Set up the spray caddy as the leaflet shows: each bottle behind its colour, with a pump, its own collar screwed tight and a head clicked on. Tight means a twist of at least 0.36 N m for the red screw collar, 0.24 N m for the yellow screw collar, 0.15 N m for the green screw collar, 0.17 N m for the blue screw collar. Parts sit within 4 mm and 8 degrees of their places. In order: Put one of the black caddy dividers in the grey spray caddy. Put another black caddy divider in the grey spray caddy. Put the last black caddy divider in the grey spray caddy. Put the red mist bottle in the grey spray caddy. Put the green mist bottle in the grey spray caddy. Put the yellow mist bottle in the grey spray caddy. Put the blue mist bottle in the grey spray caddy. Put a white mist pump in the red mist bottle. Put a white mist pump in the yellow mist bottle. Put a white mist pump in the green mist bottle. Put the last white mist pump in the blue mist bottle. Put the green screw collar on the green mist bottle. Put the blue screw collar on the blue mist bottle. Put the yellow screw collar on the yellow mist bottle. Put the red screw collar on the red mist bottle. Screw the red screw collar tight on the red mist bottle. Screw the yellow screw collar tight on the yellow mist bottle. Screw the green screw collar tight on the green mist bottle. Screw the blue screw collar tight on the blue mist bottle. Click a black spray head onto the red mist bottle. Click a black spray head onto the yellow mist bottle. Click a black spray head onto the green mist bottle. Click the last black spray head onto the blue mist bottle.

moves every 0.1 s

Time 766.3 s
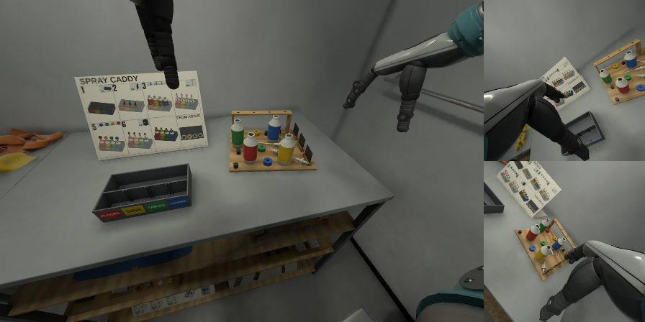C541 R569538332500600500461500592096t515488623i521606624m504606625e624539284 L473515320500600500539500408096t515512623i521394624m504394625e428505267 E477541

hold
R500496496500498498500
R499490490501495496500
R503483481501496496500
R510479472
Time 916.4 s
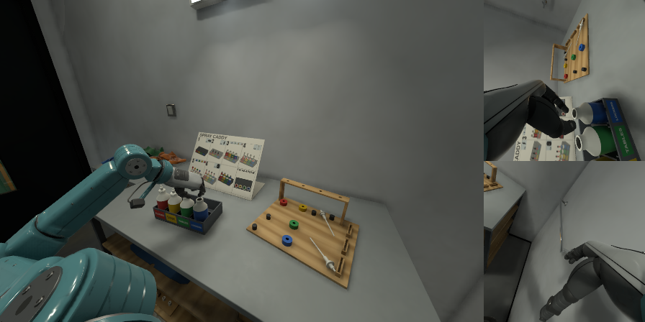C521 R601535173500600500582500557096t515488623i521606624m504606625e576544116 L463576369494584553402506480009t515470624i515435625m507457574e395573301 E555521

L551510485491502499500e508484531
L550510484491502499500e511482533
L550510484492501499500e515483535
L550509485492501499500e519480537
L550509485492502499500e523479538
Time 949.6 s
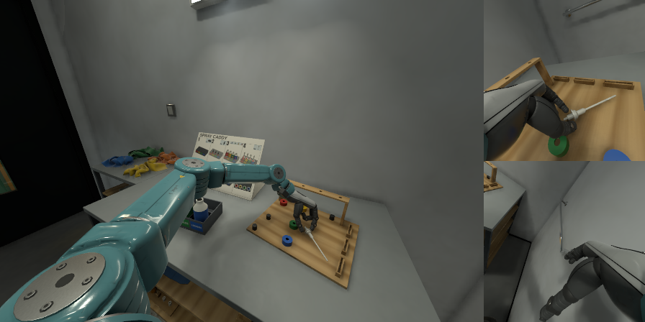C521 R601535173500600500582500557096t515488623i521606624m504606625e576545116 L557606366507593463402500482011t515472624i515434625m507457574e466550351 E555521

hold
Lt500498500i500502500
Lt500495500i500504500
Li500504500
Lt500496500i500505500
Lt500496500i501505500
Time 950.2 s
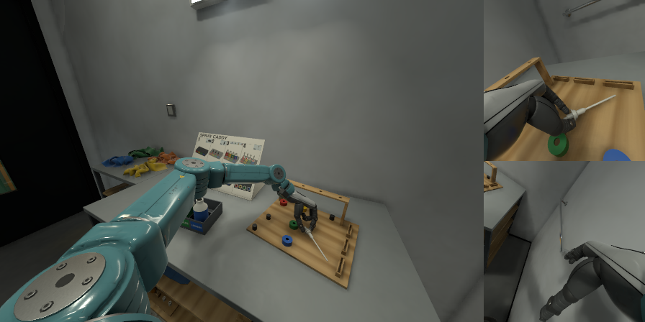C521 R601535173500600500582500557096t515488623i521606624m504606625e576545116 L557606366507593463402500482005t515468624i515438625m507457574e466550351 E555521

Lt500496500i501505500
Lt500496500i501505500
Lt500495500i501505500
Lt500497499i500503499
Lt501493497i501507497m500500498
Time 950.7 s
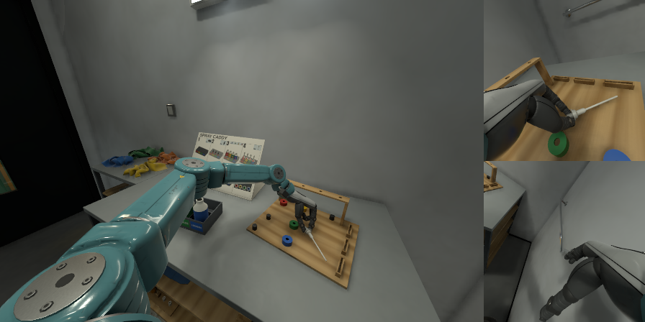C521 R601535173500600500582500557096t515488623i521606624m504606625e576545116 L557606366507593463402500482000t515464625i516443626m507457574e466550351 E555521

Lt501491496i501509496m500500497
Li501508497m500500497
Lt501491497i501509497m500500497
Lm500500497
Lt501491498m500500497
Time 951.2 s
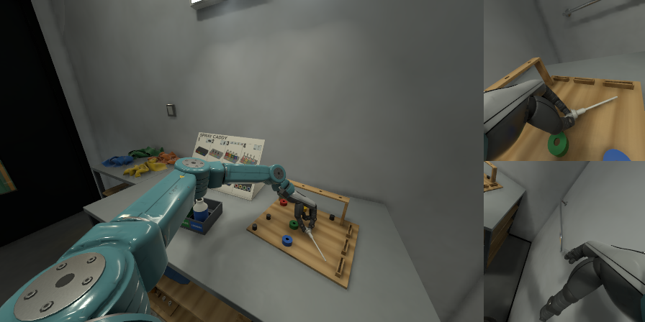C521 R601535173500600500582500557096t515488623i521606624m504606625e576545116 L557606366507593463402500482000t515464624i516444625m507456570e466550351 E555521

L499498500
L496489500502501500500m500500497e497491501
L492479500504502499500
L481476500508504498500
L469478500513506497500m500500497
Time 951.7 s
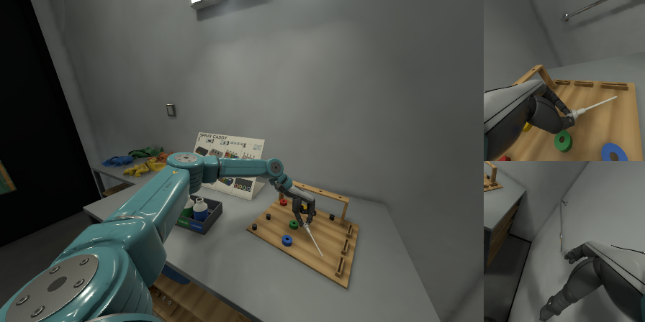C521 R601535173500600500582500557096t515488623i521606624m504606625e576545116 L553599366507595469401503485000t515464624i516443625m507456566e460546351 E555521

L464478501516507497500
L463479500517507497500
L463479500517507497500m500499498
L463479500516507497500
L462480500516508496500
